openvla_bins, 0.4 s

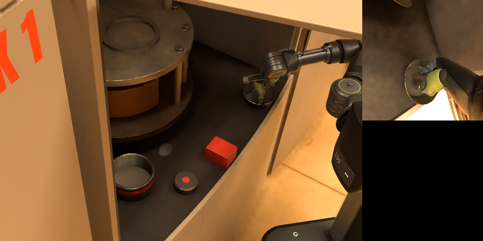R 268 -85 1665, 6 80 59, -11 -58 80, 25, tips 16 29 114, 25 75 114, 5 67 116, -12 48 55, -26 46 51. Camera 1144, 4 -70 -72

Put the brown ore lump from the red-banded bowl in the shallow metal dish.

128 128 128 128 128 128 152 128 121 128 129 139 127 129 139 127 128 127 131 129 126 132
